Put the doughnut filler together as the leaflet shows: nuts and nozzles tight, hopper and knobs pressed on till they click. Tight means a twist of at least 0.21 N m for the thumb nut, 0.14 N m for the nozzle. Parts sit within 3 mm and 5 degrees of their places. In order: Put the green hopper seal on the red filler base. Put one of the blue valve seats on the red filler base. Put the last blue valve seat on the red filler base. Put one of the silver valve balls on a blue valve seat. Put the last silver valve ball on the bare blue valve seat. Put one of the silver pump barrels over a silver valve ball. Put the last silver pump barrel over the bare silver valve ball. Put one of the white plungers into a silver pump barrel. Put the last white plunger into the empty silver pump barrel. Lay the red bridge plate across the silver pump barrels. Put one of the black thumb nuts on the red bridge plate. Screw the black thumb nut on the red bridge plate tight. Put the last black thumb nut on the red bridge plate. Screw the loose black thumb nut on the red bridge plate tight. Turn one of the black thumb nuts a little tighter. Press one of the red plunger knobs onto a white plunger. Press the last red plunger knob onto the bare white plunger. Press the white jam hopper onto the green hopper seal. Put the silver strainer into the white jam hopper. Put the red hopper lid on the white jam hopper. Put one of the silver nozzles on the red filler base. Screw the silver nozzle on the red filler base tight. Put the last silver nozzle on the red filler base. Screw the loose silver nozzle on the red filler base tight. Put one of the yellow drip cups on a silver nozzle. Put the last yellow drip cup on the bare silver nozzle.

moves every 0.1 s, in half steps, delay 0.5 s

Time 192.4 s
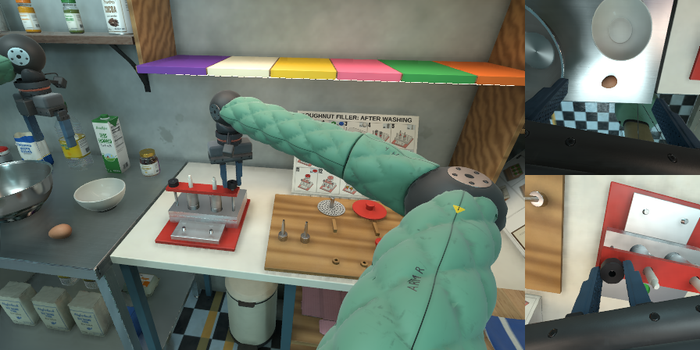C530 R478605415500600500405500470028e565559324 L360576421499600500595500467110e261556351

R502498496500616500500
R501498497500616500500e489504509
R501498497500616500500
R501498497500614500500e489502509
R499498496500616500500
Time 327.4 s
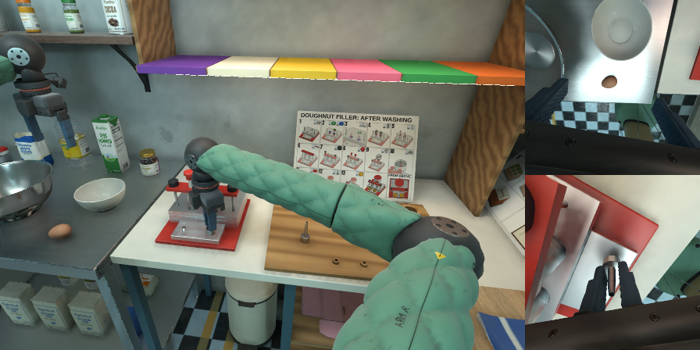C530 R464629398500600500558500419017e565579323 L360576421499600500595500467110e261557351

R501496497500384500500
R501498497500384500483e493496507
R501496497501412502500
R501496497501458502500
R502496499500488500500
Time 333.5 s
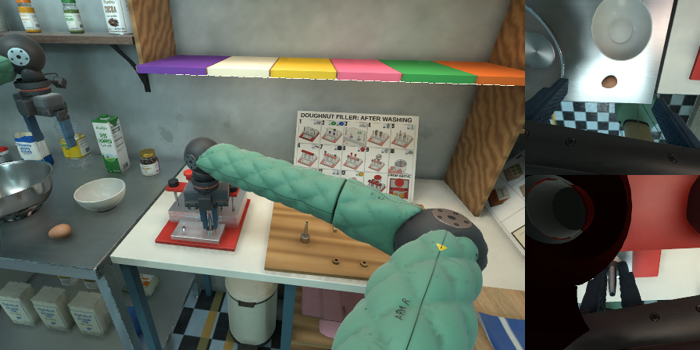C530 R464628398500600500597500524017e566575323 L360576421499600500595500467110e261556351

R503498498500528500500e491500508
R503498498500574500500
R503498498500608500500
R503498498500618500500
R502498496500616500500e490512507
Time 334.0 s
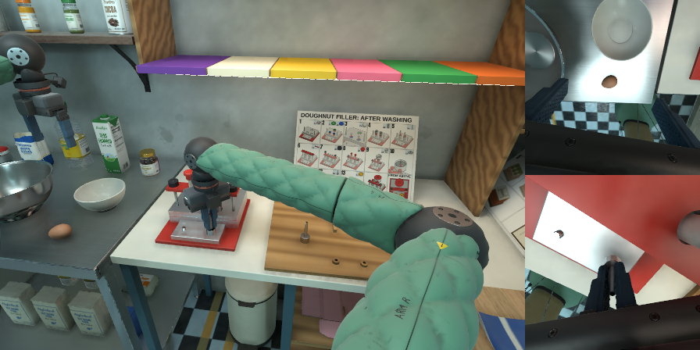C530 R463629398500600500580500560009e565575323 L360576421499600500595500467110e261556351

R502498496500618500500
R502498496500618500500
R502498496500616500500e490516507
R501498497500590500500
R501498497500546500500
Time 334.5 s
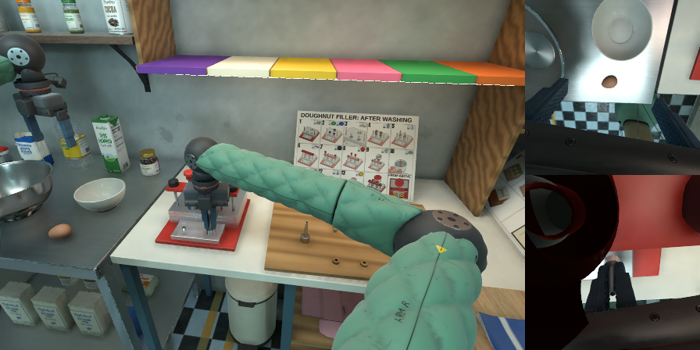C530 R464629398500600500598500480009e565577323 L360576421499600500595500467110e261557351

hold
hold
hold
hold
hold
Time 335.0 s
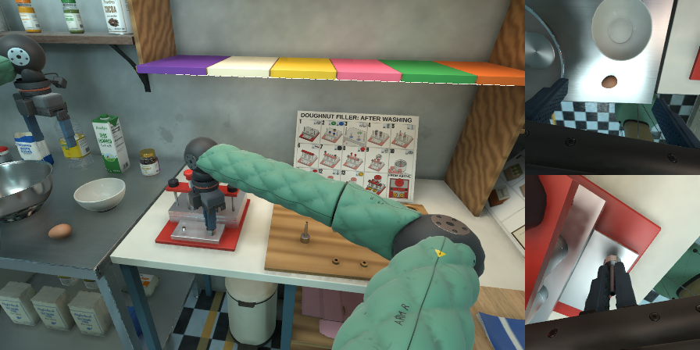C530 R464629398500600500553500415009e565579322 L360576421499600500595500467110e261557351

hold
R501500497
hold
hold
R501500497500500500515
R501500497500500500508
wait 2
R501496497500490500500
R501496497500450500500
R501496497500408500500e493494507
R501496497500386500500
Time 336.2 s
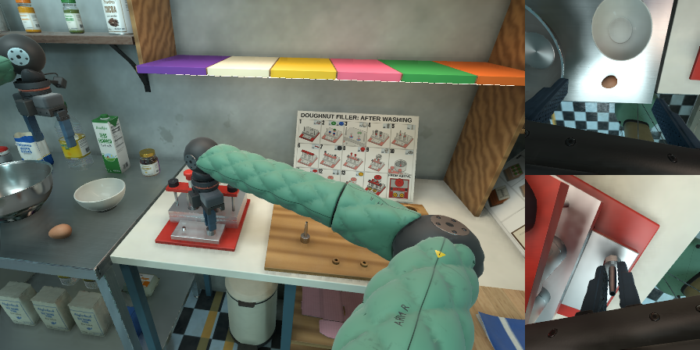C530 R464629398500600500553500415017e565579323 L360576421499600500595500467110e261557351

R501496497500384500500
R501496497500384500500e494490506
R502496499500384500500
R502496499500382500500
R501500497500394500483
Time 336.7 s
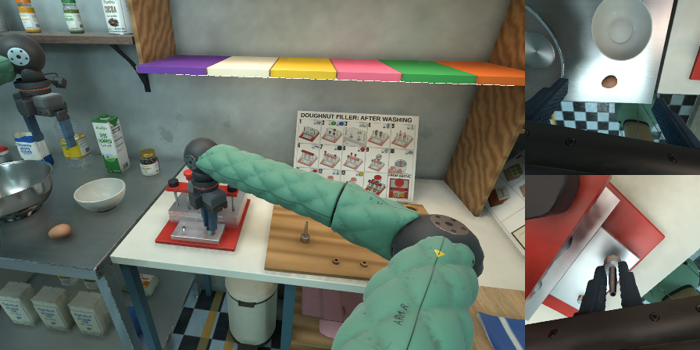C530 R463629398500600500584500445017e565577323 L360576421499600500595500467110e261557351

R501498497500436500500e493496507
R501498497500476500500
R502498496500496500500
R502498496500510500500
R502498496500550500500
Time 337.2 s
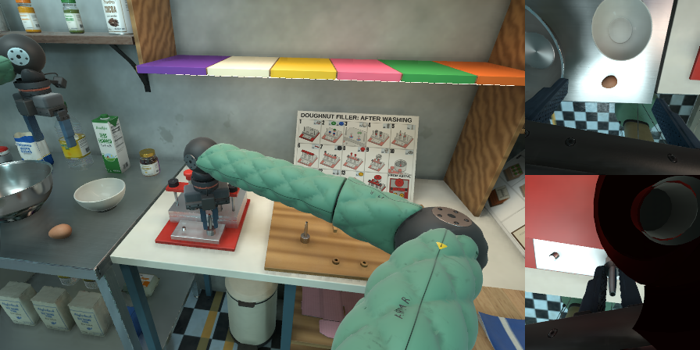C530 R463629398500600500590500544017e565575323 L360576421499600500595500467110e261556351

R502498496500592500500
R501498497500612500500e492516505
R501496497500620500500
R501498497500616500500
R501498497500618500500e492514505
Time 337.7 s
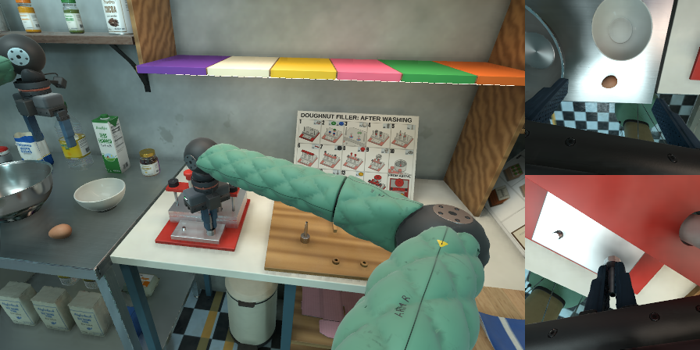C530 R463629398500600500583500555009e565575323 L360576421499600500595500467110e261557351

R501498497500618500500
R501498497500606500500
R501498497500568500500
R501498497500526500500
hold
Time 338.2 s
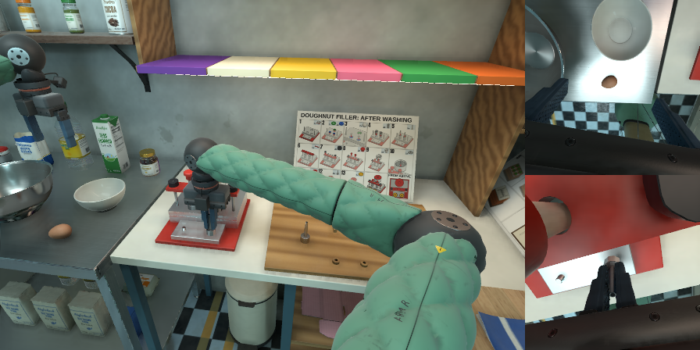C530 R464629398500600500592500460009e565578323 L360576421499600500595500467110e261556351

hold
R501498497500500500525
hold
hold
hold
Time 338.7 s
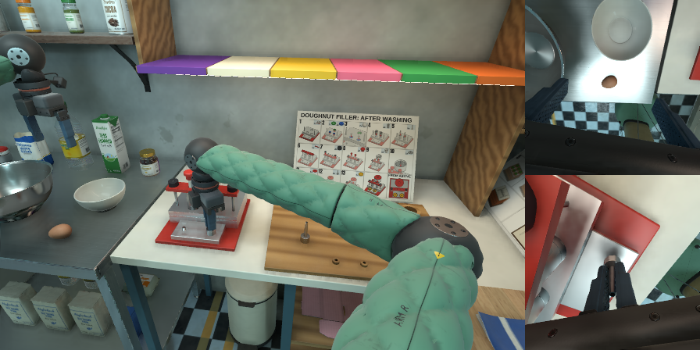C530 R464629398500600500553500415009e565580323 L360576421499600500595500467110e261556351

R502496499
hold
R501496497502490499500
R501498497502454499500e493494507
R501500497500416500500
R502504496500398500500
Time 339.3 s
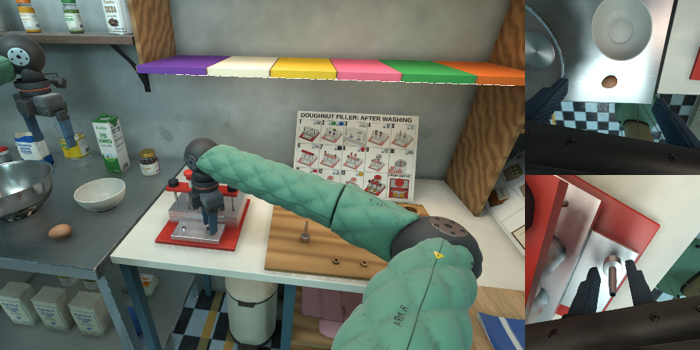C530 R464629398500600500553500415034e565580323 L360576421499600500595500467110e261556351

R501508494500390500500e497502502
R501510494500390500500e494496506
R502508496500392500500e494494506
R504508495500392500500
R503500498500400500478
